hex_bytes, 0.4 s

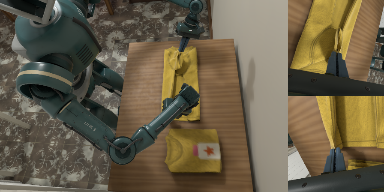R -27 862 327, -40 92 4, 91 40 -8, 2. L 58 827 659, -37 82 -43, -91 -42 -1, 2. Base. Camera 921, -14 89 44, 99 16 0

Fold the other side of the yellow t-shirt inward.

80589E8748FC7F3808FFF7BA6A28D57797D26FAFFF800800800
